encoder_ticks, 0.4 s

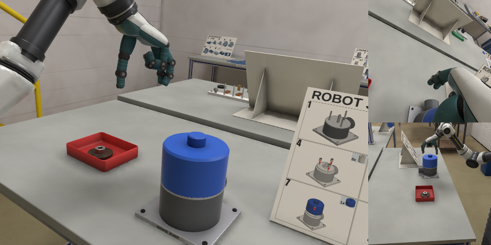R joints 46 42 98 33 -104 16, 530 -472 258, 0 0 -100, 96 -27 0, 87, tips 15 -5 124, 24 98 126, 6 98 125, -10 40 66, -21 39 60. Torso joints 337. Base. Camera 80 -902 387, 77 54 -33, 60 -80 8
2569,2527,3166,2428,865,2229,87,15,-5,124,24,98,126,6,98,125,-10,40,66,-21,39,60,337,0,0,2048

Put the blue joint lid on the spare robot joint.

2575,2511,3170,2414,852,2229,87,15,-4,124,24,98,126,6,98,125,-10,40,66,-21,39,60,337,0,0,2048
